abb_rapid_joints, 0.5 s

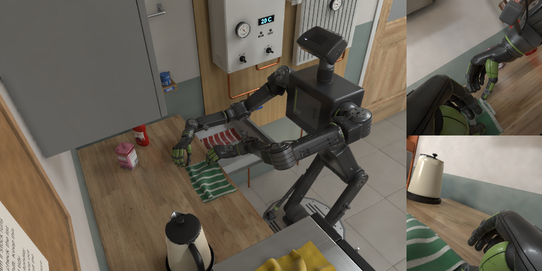R joints 34 29 -14 65 101 -53 -50, 622 -213 937, 25 65 -71, 73 35 58, 26, tips 15 26 125, 21 67 125, 4 67 125, -12 68 122, -27 70 109. L joints 80 -6 -121 90 -5 -75 123, 503 -177 933, 58 -30 -76, -74 21 -64, 11, tips 15 -33 125, 21 -60 125, 4 -59 125, -13 -60 121, -28 -62 109. Torso joints 466. Base. Camera 939 875 2002, -28 -73 -62, -90 43 -9
T_ROB_R: MoveAbsJ [33.6,29.1,-13.7,65.0,101.3,-52.6,-49.8], vmax, fine, tool0;
T_ROB_R: g_MoveTo 25.9;
T_ROB_R: Set_thumb [14.6,26.3,124.7];
T_ROB_R: Set_index [20.8,67.2,125.0];
T_ROB_R: Set_middle [4.2,67.3,125.5];
T_ROB_R: Set_ring [-12.4,68.0,121.8];
T_ROB_R: Set_little [-27.3,70.2,109.4];
T_ROB_L: MoveAbsJ [80.1,-5.6,-120.6,90.3,-5.3,-75.1,123.1], vmax, fine, tool0;
T_ROB_L: g_MoveTo 11.4;
T_ROB_L: Set_thumb [15.0,-33.1,124.9];
T_ROB_L: Set_index [20.8,-59.6,125.0];
T_ROB_L: Set_middle [4.1,-59.5,125.0];
T_ROB_L: Set_ring [-12.9,-60.3,121.1];
T_ROB_L: Set_little [-27.9,-62.0,109.2];
Set_torso [465.8];
Set_base [0.0,0.0,0.0];

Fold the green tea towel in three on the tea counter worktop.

T_ROB_R: MoveAbsJ [30.4,35.0,-12.7,75.5,100.1,-51.8,-41.0], vmax, fine, tool0;
T_ROB_R: g_MoveTo 27.2;
T_ROB_R: Set_thumb [14.0,24.7,124.4];
T_ROB_R: Set_index [20.8,68.3,125.5];
T_ROB_R: Set_middle [4.2,68.2,125.5];
T_ROB_R: Set_ring [-12.4,67.9,121.8];
T_ROB_R: Set_little [-27.3,70.1,109.4];
T_ROB_L: MoveAbsJ [81.5,-0.3,-113.2,96.9,0.1,-75.5,113.9], vmax, fine, tool0;
T_ROB_L: g_MoveTo 18.5;
T_ROB_L: Set_thumb [15.1,-29.8,124.8];
T_ROB_L: Set_index [20.8,-62.9,125.0];
T_ROB_L: Set_middle [4.1,-62.9,125.0];
T_ROB_L: Set_ring [-12.9,-63.5,121.1];
T_ROB_L: Set_little [-27.9,-65.2,109.2];
Set_torso [464.3];
Set_base [-0.1,0.0,0.0];
